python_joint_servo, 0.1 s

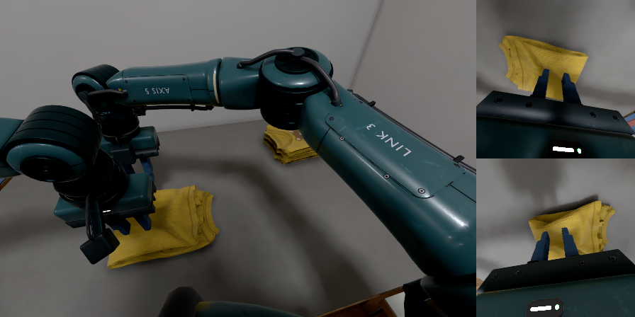R joints 105 -10 -102 60 -69 85 67, 472 117 880, -1 0 -100, 0 -100 0, 25. L joints 107 40 -96 131 93 -85 90, 347 113 879, 17 -1 -98, 1 100 0, 26. Torso joints 256. Base. Head -14 39. Camera 112 -21 1195, 75 -19 -63, -25 -97 0
right.servo_j([1.835, -0.181, -1.778, 1.041, -1.209, 1.488, 1.178])
right.gripper.move(0.025)
left.servo_j([1.868, 0.701, -1.668, 2.285, 1.629, -1.490, 1.566])
left.gripper.move(0.026)
torso.move(0.256)
base.move(0.000, 0.000, 0.000)
head.move(-0.249, 0.681)

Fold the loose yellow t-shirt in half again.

right.servo_j([1.817, -0.251, -1.780, 0.951, -1.212, 1.492, 1.161])
left.servo_j([1.857, 0.773, -1.680, 2.311, 1.610, -1.491, 1.522])
head.move(-0.248, 0.684)
